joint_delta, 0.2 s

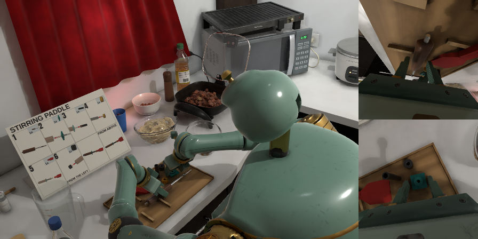R joints 52 37 -58 99 59 -101 -82, 564 -233 934, 52 -15 -84, -28 -96 0, 48. L joints 68 -2 -70 53 -121 79 -74, 529 -111 934, -5 -54 -84, 100 -10 0, 44. Torso joints 379. Base. Camera -174 564 1801, 56 -65 -51, -79 -61 -8

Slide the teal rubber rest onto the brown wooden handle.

R497496496478481528484500 L494487499480499488496500 B500500500
